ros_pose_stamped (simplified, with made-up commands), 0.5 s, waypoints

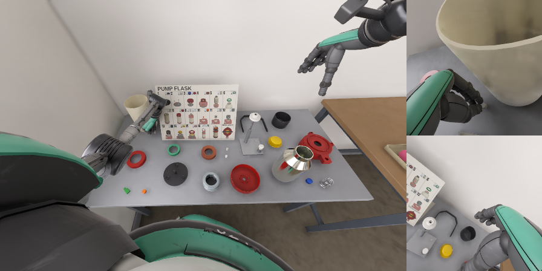R 559 -149 1124, 1 0 -100, 94 33 1, 96, tips 15 -12 123, 21 106 124, 4 106 125, -13 107 122, -28 104 102. L 498 486 745, 22 2 -98, 71 -69 14, 0, tips 15 -40 125, 23 -52 126, 7 -51 125, -10 -41 66, -22 -39 60. Base. Head 19 48. Camera 106 26 1343, 57 22 -79, 32 -95 -2
right_pose: {position: {x: 0.5587, y: -0.1492, z: 1.1241}, orientation: {x: 0.577, y: 0.816, z: 0.001, w: 0.004}}
right_gripper: {position: 0.0960}
right_thumb: {thumb_x: 0.0151, thumb_y: -0.0120, thumb_z: 0.1231}
right_index: {index_x: 0.0211, index_y: 0.1057, index_z: 0.1242}
right_middle: {middle_x: 0.0040, middle_y: 0.1063, middle_z: 0.1253}
right_ring: {ring_x: -0.0125, ring_y: 0.1068, ring_z: 0.1216}
right_little: {little_x: -0.0282, little_y: 0.1044, little_z: 0.1022}
left_pose: {position: {x: 0.4975, y: 0.4861, z: 0.7452}, orientation: {x: 0.912, y: 0.395, z: 0.104, w: 0.034}}
left_gripper: {position: 0.0000}
left_thumb: {thumb_x: 0.0150, thumb_y: -0.0404, thumb_z: 0.1247}
left_index: {index_x: 0.0234, index_y: -0.0517, index_z: 0.1255}
left_middle: {middle_x: 0.0066, middle_y: -0.0514, middle_z: 0.1253}
left_ring: {ring_x: -0.0099, ring_y: -0.0406, ring_z: 0.0656}
left_little: {little_x: -0.0215, little_y: -0.0392, little_z: 0.0596}
base: {forward: 0.0000, left: 0.0000, turn_left: 0.000}
head: {pan: 0.330, tilt: 0.839}

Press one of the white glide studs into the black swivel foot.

right_pose: {position: {x: 0.5586, y: -0.1492, z: 1.1243}, orientation: {x: 0.577, y: 0.816, z: 0.001, w: 0.004}}
right_thumb: {thumb_x: 0.0149, thumb_y: -0.0119, thumb_z: 0.1231}
right_index: {index_x: 0.0211, index_y: 0.1056, index_z: 0.1242}
right_middle: {middle_x: 0.0039, middle_y: 0.1062, middle_z: 0.1253}
right_ring: {ring_x: -0.0126, ring_y: 0.1067, ring_z: 0.1216}
right_little: {little_x: -0.0282, little_y: 0.1043, little_z: 0.1022}
left_pose: {position: {x: 0.4757, y: 0.4812, z: 0.7526}, orientation: {x: 0.920, y: 0.378, z: 0.094, w: 0.044}}
left_thumb: {thumb_x: 0.0161, thumb_y: -0.0496, thumb_z: 0.1217}
left_index: {index_x: 0.0227, index_y: -0.0461, index_z: 0.1236}
left_middle: {middle_x: 0.0063, middle_y: -0.0463, middle_z: 0.1235}
left_ring: {ring_x: -0.0099, ring_y: -0.0406, ring_z: 0.0614}
left_little: {little_x: -0.0200, little_y: -0.0393, little_z: 0.0554}
base: {forward: 0.0000, left: 0.0001, turn_left: 0.000}
